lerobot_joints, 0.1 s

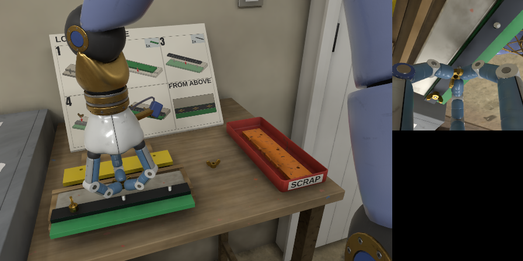R joints 31 28 47 118 -29 45 -133, 449 59 70, 0 0 -100, -97 22 0, 8, tips 0 -15 132, 10 5 131, -9 5 130. Torso joints 530. Base. Camera 57 170 381, 74 -49 -46, -57 -82 -2
{"j1.pos": 30.8, "j2.pos": 28.4, "j3.pos": 47.4, "j4.pos": 118.2, "j5.pos": -29.1, "j6.pos": 45.4, "j7.pos": -132.9, "grip.pos": 6, "thumb_x.pos": 0.0, "thumb_y.pos": -15.0, "thumb_z.pos": 131.5, "index_x.pos": 9.5, "index_y.pos": 5.1, "index_z.pos": 131.4, "middle_x.pos": -9.3, "middle_y.pos": 5.0, "middle_z.pos": 130.4, "t1.pos": 530.4, "forward.pos": 0.0, "left.pos": 0.0, "turn_left.pos": 0.0}

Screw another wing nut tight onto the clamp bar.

{"j1.pos": 30.7, "j2.pos": 28.5, "j3.pos": 47.2, "j4.pos": 118.4, "j5.pos": -29.2, "j6.pos": 45.1, "j7.pos": -132.7, "grip.pos": 0, "thumb_x.pos": 0.0, "thumb_y.pos": -7.3, "thumb_z.pos": 126.4, "index_x.pos": 3.5, "index_y.pos": -2.9, "index_z.pos": 126.4, "middle_x.pos": -1.2, "middle_y.pos": -2.4, "middle_z.pos": 122.7, "t1.pos": 530.4, "forward.pos": 0.0, "left.pos": 0.0, "turn_left.pos": 0.0}
